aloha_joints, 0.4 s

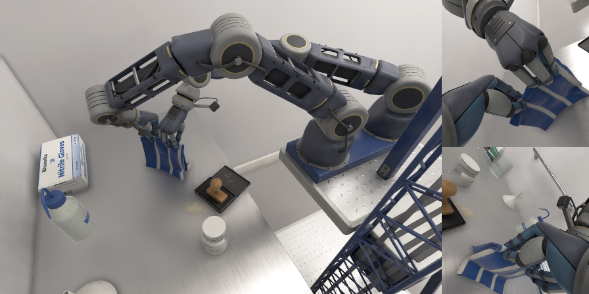R joints -42 78 81 54 -52 47 -39, 375 567 126, -3 19 -98, -54 82 17, 0, tips 13 26 105, 21 38 104, 4 41 106, -10 37 101. L joints 76 48 6 70 27 83 -129, 437 612 126, 0 -1 -100, -66 75 0, 0, tips 14 -31 104, 18 -44 106, 3 -42 105, -11 -38 102. Torso joints 580. Camera -163 643 646, 64 -28 -71, -42 -91 -2
[1.326, 0.839, 0.101, 1.228, 0.478, 1.451, -2.245, 0.00, 0.014, -0.031, 0.104, 0.018, -0.044, 0.106, 0.003, -0.042, 0.105, -0.011, -0.038, 0.102, -0.734, 1.366, 1.406, 0.939, -0.900, 0.827, -0.682, 0.00, 0.013, 0.026, 0.105, 0.021, 0.038, 0.104, 0.004, 0.041, 0.106, -0.010, 0.037, 0.101, 0.580]

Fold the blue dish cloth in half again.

[1.315, 0.833, 0.106, 1.292, 0.484, 1.391, -2.261, 0.00, 0.014, -0.045, 0.099, 0.017, -0.034, 0.102, 0.003, -0.038, 0.103, -0.011, -0.038, 0.102, -0.687, 1.379, 1.394, 1.004, -0.905, 0.789, -0.683, 0.00, 0.014, 0.043, 0.099, 0.017, 0.031, 0.101, 0.004, 0.035, 0.103, -0.010, 0.036, 0.101, 0.580]
